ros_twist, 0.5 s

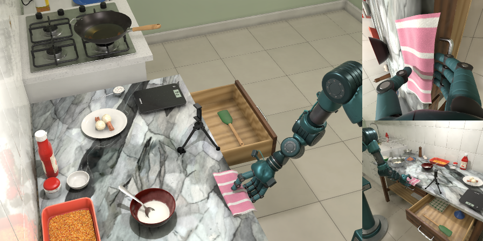R 442 -401 797, 77 0 -64, -64 0 -77, 49, tips 0 -35 144, 35 33 146, 12 33 147, -12 33 146, -35 33 147. Camera 942 623 2106, -20 -73 -65, -96 29 -3

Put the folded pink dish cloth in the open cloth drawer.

twist: {linear: {x: -0.001, y: 0.001, z: 0.020}, angular: {x: 0.00, y: 0.00, z: 0.00}}
gripper: {position: 0.044}
thumb: {thumb_x: 0.000, thumb_y: 0.008, thumb_z: 0.000}
index: {index_x: 0.000, index_y: -0.007, index_z: 0.000}
middle: {middle_x: 0.000, middle_y: -0.007, middle_z: 0.000}
ring: {ring_x: 0.000, ring_y: -0.009, ring_z: 0.000}
little: {little_x: 0.000, little_y: -0.009, little_z: 0.000}
